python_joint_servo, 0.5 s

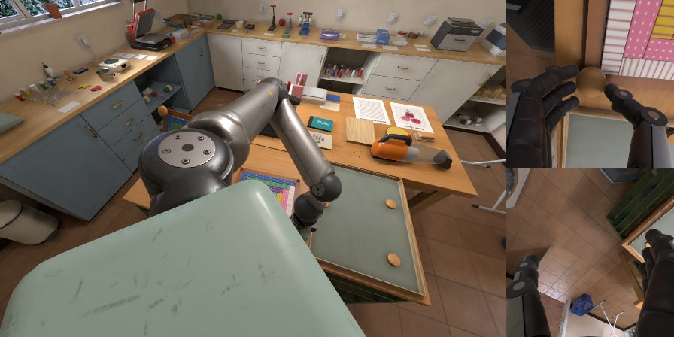R joints -3 135 20 123 -72 44 50, 391 -358 442, 0 0 -100, 0 100 0, 126, tips 0 -75 145, 23 74 147, 0 74 147, -23 74 147. L joints 80 45 -116 131 -67 -25 41, 309 186 52, -2 -2 -100, 65 76 -3, 34, tips 0 28 145, 23 -22 146, 0 -25 147, -23 -20 146. Torso joints 865. Base. Head 64 52. Camera 85 67 726, 27 55 -79, 90 -44 0
right.servo_j([-0.053, 2.352, 0.354, 2.149, -1.259, 0.771, 0.873])
right.gripper.move(0.126)
right.move_thumb(0.000, -0.075, 0.145)
right.move_index(0.023, 0.074, 0.147)
right.move_middle(0.000, 0.074, 0.147)
right.move_ring(-0.023, 0.074, 0.147)
left.servo_j([1.390, 0.777, -2.017, 2.279, -1.174, -0.440, 0.722])
left.gripper.move(0.034)
left.move_thumb(0.000, 0.028, 0.145)
left.move_index(0.023, -0.022, 0.146)
left.move_middle(0.000, -0.025, 0.147)
left.move_ring(-0.023, -0.020, 0.146)
torso.move(0.865)
base.move(0.000, 0.000, 0.000)
head.move(1.113, 0.906)

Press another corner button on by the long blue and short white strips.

right.servo_j([-0.054, 2.351, 0.354, 2.151, -1.258, 0.769, 0.875])
left.servo_j([1.471, 0.787, -2.005, 2.350, -1.221, -0.377, 0.792])
left.gripper.move(0.053)
left.move_thumb(0.000, 0.037, 0.145)
left.move_index(0.023, -0.034, 0.146)
left.move_middle(0.000, -0.034, 0.147)
left.move_ring(-0.023, -0.034, 0.146)
head.move(1.112, 0.906)
